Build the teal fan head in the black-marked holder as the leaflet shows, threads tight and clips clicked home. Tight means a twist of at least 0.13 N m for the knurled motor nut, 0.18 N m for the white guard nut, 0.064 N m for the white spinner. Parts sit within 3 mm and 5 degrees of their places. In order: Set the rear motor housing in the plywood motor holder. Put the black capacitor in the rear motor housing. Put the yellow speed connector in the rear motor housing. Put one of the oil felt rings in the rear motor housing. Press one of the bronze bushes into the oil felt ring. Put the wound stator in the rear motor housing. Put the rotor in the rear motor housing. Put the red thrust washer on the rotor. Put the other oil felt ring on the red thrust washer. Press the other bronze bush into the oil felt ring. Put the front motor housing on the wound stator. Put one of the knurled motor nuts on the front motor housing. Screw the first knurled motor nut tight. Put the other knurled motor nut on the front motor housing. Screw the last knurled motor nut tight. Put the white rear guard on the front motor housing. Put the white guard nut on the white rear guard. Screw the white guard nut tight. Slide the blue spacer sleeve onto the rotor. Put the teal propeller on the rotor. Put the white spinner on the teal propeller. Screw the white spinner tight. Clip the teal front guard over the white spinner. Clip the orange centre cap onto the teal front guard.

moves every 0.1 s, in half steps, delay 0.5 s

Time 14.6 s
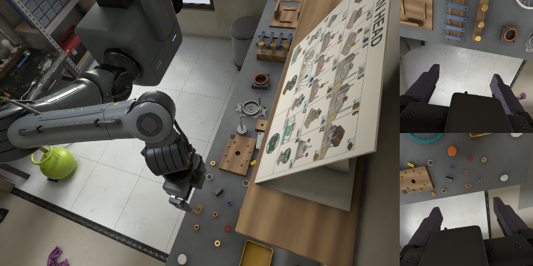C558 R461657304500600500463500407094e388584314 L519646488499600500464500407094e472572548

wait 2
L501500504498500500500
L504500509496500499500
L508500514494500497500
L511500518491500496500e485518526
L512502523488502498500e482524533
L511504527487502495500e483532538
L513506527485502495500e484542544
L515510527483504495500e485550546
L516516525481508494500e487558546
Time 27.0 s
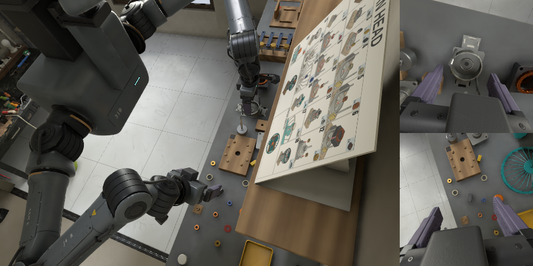C558 R463674315526587542585500448094e383631251 L505716405501600500535500594082e496618472

L500498500500500500460
L500500500500500500460
L500500500500500500460
hold
hold
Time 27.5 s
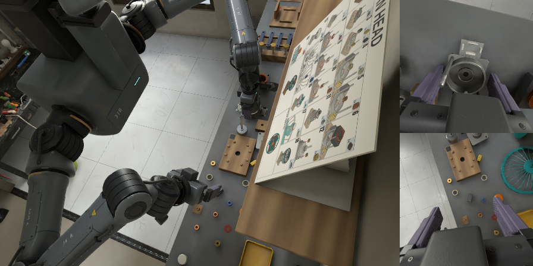C558 R463674315526587542585500448094e383631251 L505723405501600500535500594082e497622471

L500500500500500500460
L500500500500500500490
L500500500500500500490
L500500500500500500490
hold
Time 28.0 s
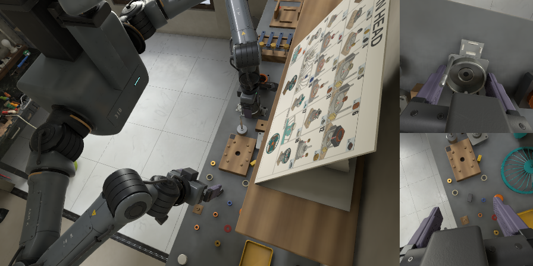C558 R463674315526587542585500448094e383631251 L505723405501600500535500594067e497622471

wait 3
L496480499500498500500
L488458498500492500500
L462442485500472500500e494466497
L432434469500450500500e497460483
L417438452500434500500e498450455
L413448441500424502500e501454439
L418460426500418502500e500454414
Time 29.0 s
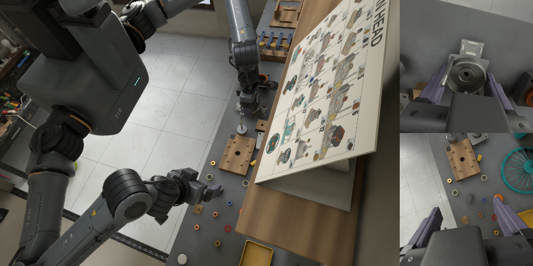C558 R463674315526587542585500448094e383631251 L503719405501600500533500595067e496620472

L429472412500414502500e497462394
L446482398500412500500e498486388
L463492391500412500500e496506387
L496508391500422502500e491512397
L531522398498434500500e484506412
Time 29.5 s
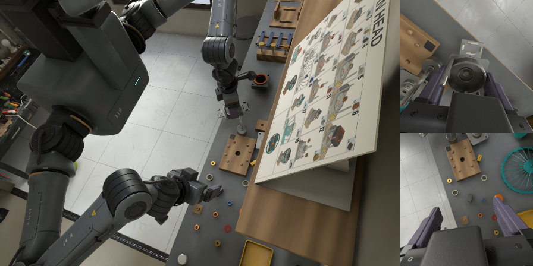C558 R463674315526587542585500448094e383631251 L483704391502600500469500595067e496607458

L559536423498454500500e487514437
L573544448498476500500
L553544475498490500500
L525540497
L508524503
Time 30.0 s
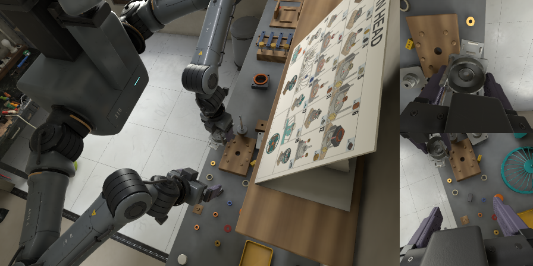C558 R463674315526587542585500448094e383631251 L477704362501600502412500547067e493606428

hold
hold
hold
L500500500
L500502500
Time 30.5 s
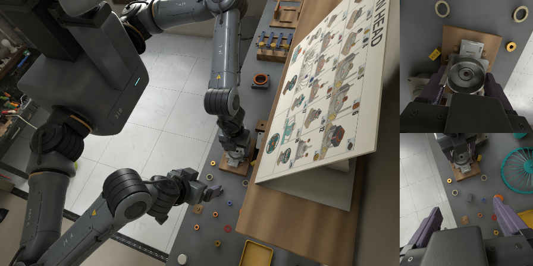C558 R463674315526587542585500448094e383631251 L488714356500600501407500536067e494613423

L502504498502500498500
L502510498
L500516498
L500514498
hold
hold
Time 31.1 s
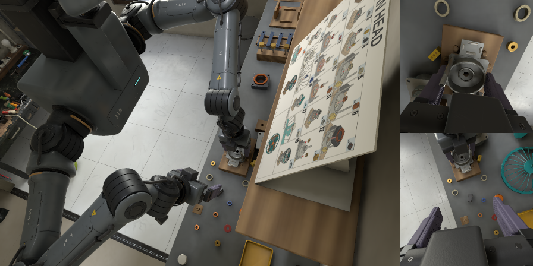C558 R463674315526587542585500448094e383631251 L488715356501600501407500536067e493614422

L500502500500500500514
L500502500500500500510
hold
hold
hold
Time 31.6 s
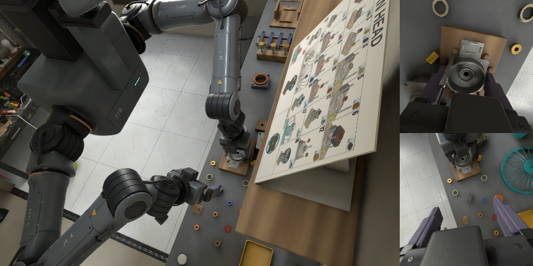C558 R463674315526587542585500448094e383631251 L488717355501600502407500536067e493615421

L500500500
L500496500
L500480500
L500458498
L502438498
L502424498e490450512
L500428502e489452514
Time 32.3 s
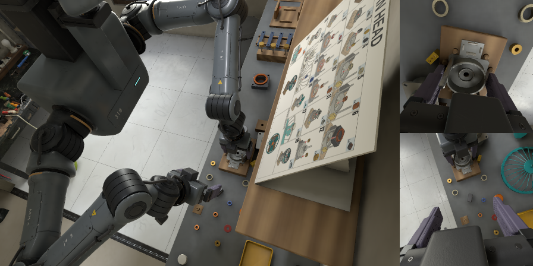C558 R463674315526587542585500448094e383631251 L488717355501600502407500536077e493615421

L501436508498500502500e494462523
L506442534491500502500
L513446561485498503517
L517450583479498504500
L520450591475498505500
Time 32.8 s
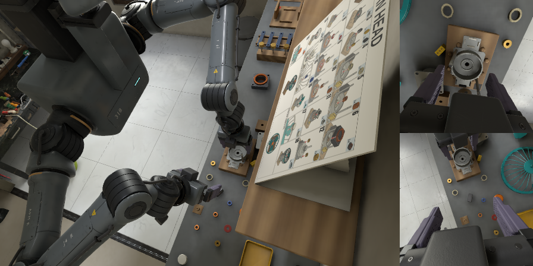C558 R463674315526587542585500448094e383631251 L489702355501600502407501536077e491605424

L519454595474498507500e487508668
L517460595472496509500e469520665
L515464596467488512500
L513466594467482514500
L513472574473482513500
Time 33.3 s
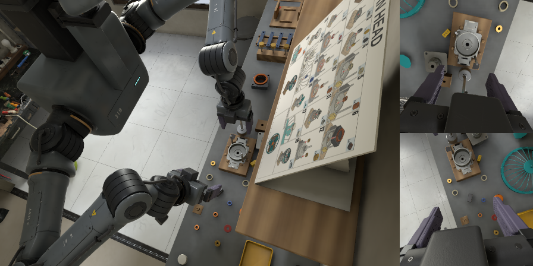C558 R463674315526587542585500448094e383631251 L492687370499599488406503535081e494601456

L511478549479486512500
L506488523488492508500
hold
L502500500
hold
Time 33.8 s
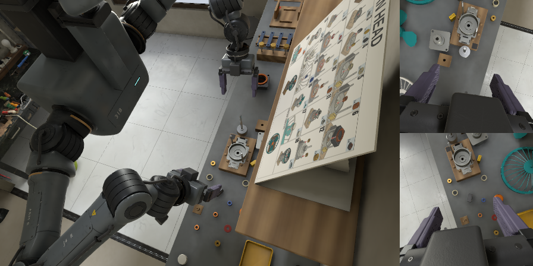C558 R463674315526587543585500448094e383631251 L496676396492591459403503524094e480612500

hold
hold
R503520505489482496460e514488501
R504544509475462493460e536478505
R508560514465444491460e555462512
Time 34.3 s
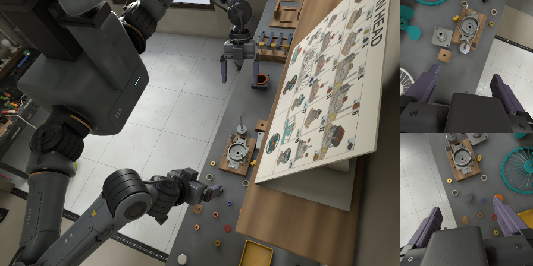C558 R463674315526587542585500448094e383631251 L497673401491587452402500519094e477615505

R508572514461432491500e565446522
R508576514458426494500e578440531
R506578513460424497467e588450543
R508578514463424501500e592454552
R508574514468426506500e593468558
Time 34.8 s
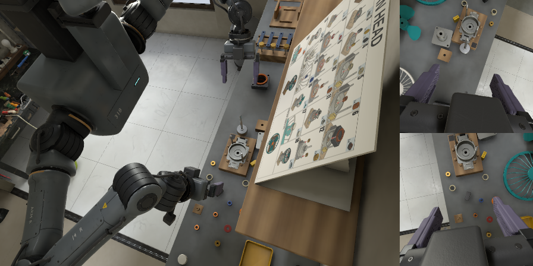C558 R464683317520592534596489473093e391626252 L497673401491587452402500519094e477615505

R506560509474438507500
R503544507482456507500
R501524504491476504500
hold
hold
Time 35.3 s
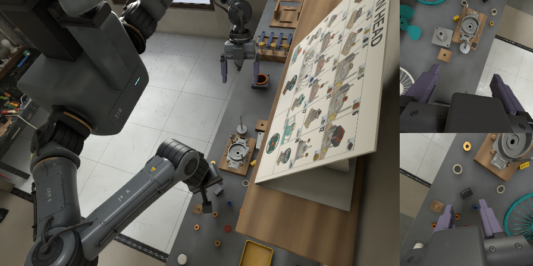C558 R467704321505600508587492548046e415613265 L497673401491587452402500519094e477615505

hold
R502524500
R504548501500502498500
R502552500
R500542500
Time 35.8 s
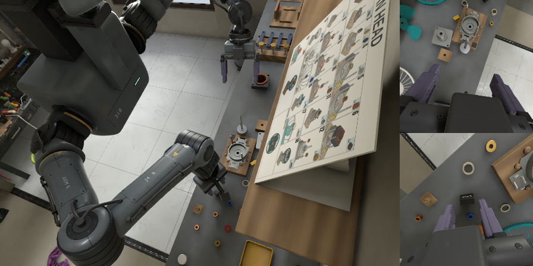C558 R467710322500600500575500566046e423614270 L497673401491587452402500519094e477615505

R500524500
hold
hold
R500498498500500500460
R500498500500500500460
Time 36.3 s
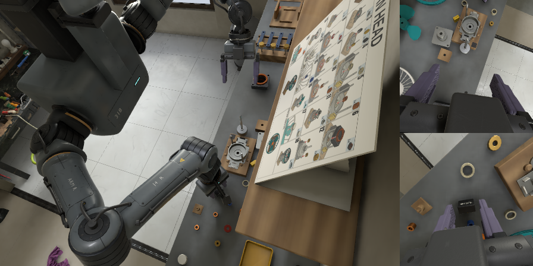C558 R468721322501600500576499565046e425620270 L497674401491587452402500519094e477615505

R500500500500500500460
hold
hold
R500500500500500500468
hold
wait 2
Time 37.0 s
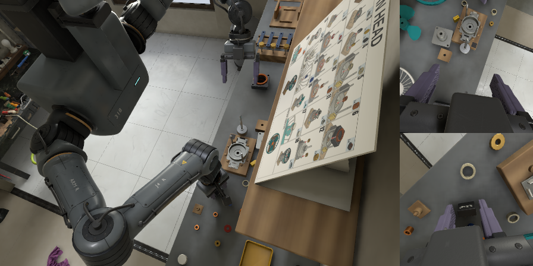C558 R468721322501600500576499565032e425621270 L497673401491587452402500519094e477615505

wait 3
R502480502500498500500
R502458509500490500500e501468508
R515442527500462500500
R528434548500432502500
R537432562500414502500
R544434567500408500500e535446561
R548438572500406500500e536446572
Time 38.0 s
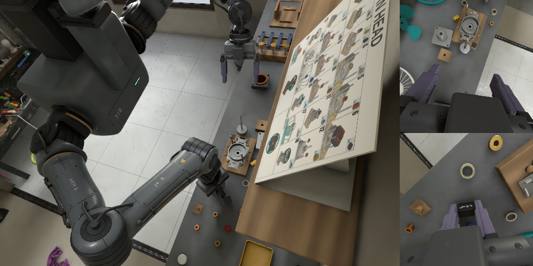C558 R468717323501600500573499568031e425618271 L497673401491587452402500519094e477615505

R551444579500404500500e538452580 L500500500
R557456590500404498500e540462591
R560472594500406498500e540472601
R547504586500406500500
R534532569500408500500
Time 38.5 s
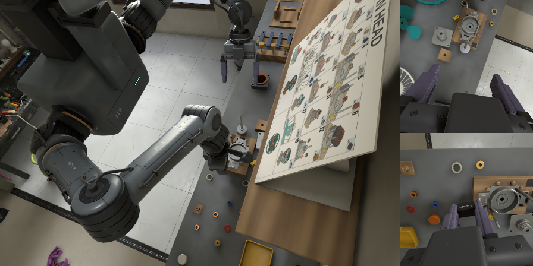C558 R479699339500600500502500600031e434603287 L497674401491587452402500519094e477615505

R516558548500420498500
R501572529500438498500
R496568511502466500500
R497554504502488500500
R500528500
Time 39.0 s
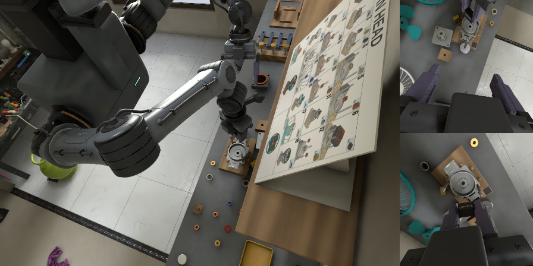C558 R492696363499600500422500563031e445598312 L497674401491587452402500519094e477615505

R500508498
hold
hold
R498506498
R501510496
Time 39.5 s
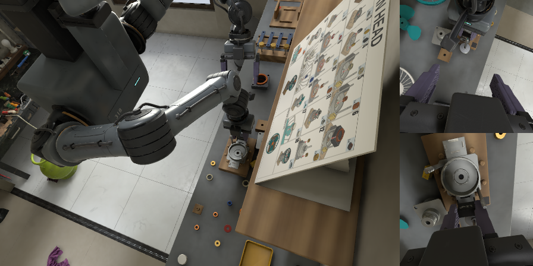C558 R492711367500600501407500536031e449605316 L497674401491587452402500519094e477615505

R500506498
hold
hold
hold
R500502500
R500504502
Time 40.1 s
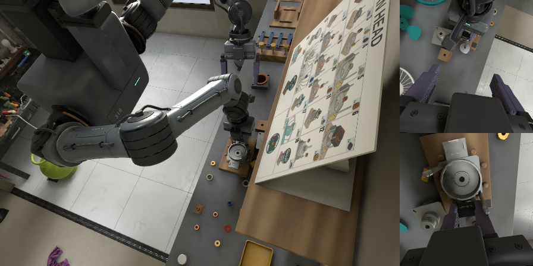C558 R492712366500600501407499537031e449606316 L497674401491587452402500519094e477615505

R500510502
R498516498
R498520498
R500522498
R500518498
hold
R498510498
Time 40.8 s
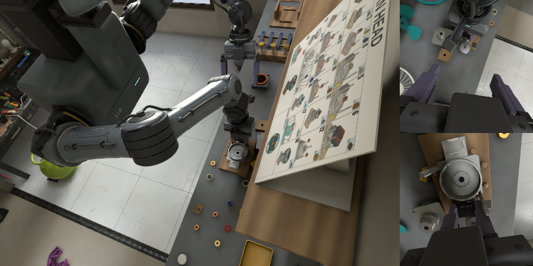C558 R492714367500600501407500537031e449607316 L497674401491587452402500519094e477615505

R498504498
R498502498
hold
hold
R500502498498500500514
R500502498498500500508
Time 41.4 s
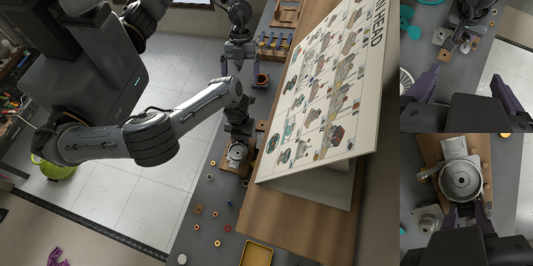C558 R492715367500600501407499536031e450608316 L497674401491587452402500519094e477615505

hold
hold
R500496500
R500478502
R500456502
R500434500
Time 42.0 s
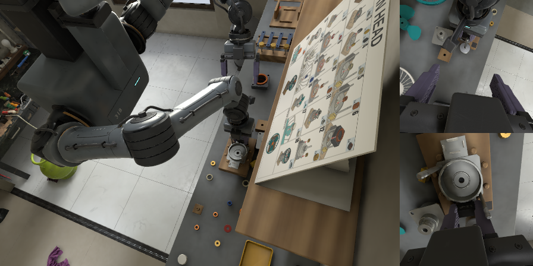C558 R492715366500600500407500537043e450608316 L497674401491587452402500519094e477615505

R498426498
R497440495502506500500e481460490
R493458493502516500500
R488468479506540499500
R482472464511564498540
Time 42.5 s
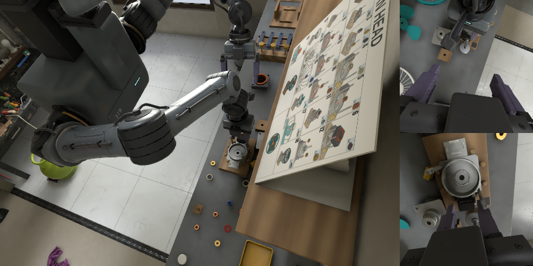C558 R492706367500600500407500537039e447602316 L497674401491587452402500519094e477615505

R476474455513580498540
R474476454514588499540
R474476456516590501540
R474476454516588503540e453512424
R474478454517588507530e450514428
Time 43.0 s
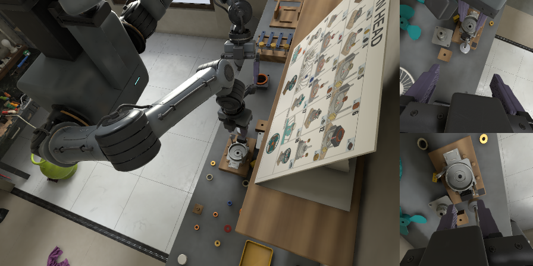C558 R489693362502600505422499563039e442597306 L497674401491587452402500519094e477615505

R474480456521588508500e448522429
R474482456521588510500e445522433
R474482456522588512500e442522438
R475482459524586513500e438524442
R473482458526586515500e435526447
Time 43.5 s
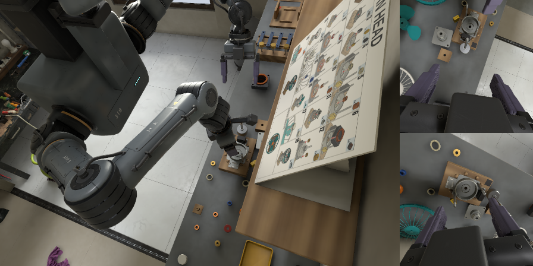C558 R482686349510598515496485599093e429601283 L497674401491587452402500519094e477615505

R474482456527586517500e432526451
R474482456527584519500
R470482452529582522500
R469484449531582522500
R471486446532580524500
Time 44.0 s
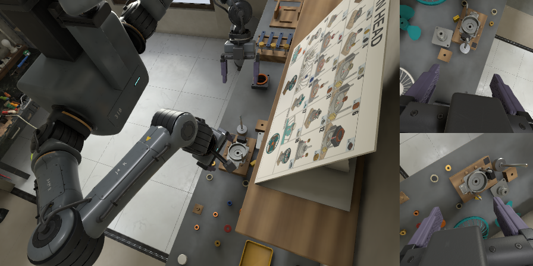C558 R475681337517595526572470562094e412608265 L497674401491587452402500519094e477615505

R475488447532576526500
R482490456526562523500e434518482
R485492469519544516500e451510491
R493494484511524508500
hold
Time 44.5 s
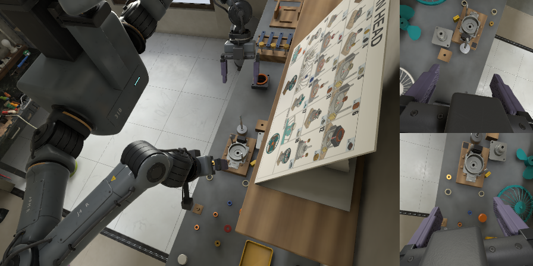C558 R466676323524590537597482482094e390617253 L497674401491587452402500519094e477615505

hold
hold
hold
R518516513497504504460
R540534528494512509460
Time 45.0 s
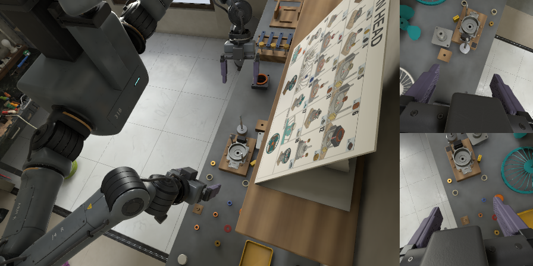C558 R463674316527587542585499447094e379620251 L497674401491587452402500519094e477615505

R560548540492518513460
R570558548490520512500
R575564555490522512500
R577566559488522512460e623496561
R575564559486522512460
R575560559486524512466
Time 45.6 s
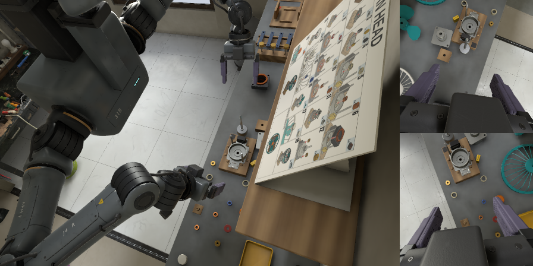C558 R469679320525589538581502442094e393619254 L497674401491587452402500519094e477615505

R573562558486524512500
R571562556486522510500
R557552543487520506500
R537538529491514502500
R518520513496508501500
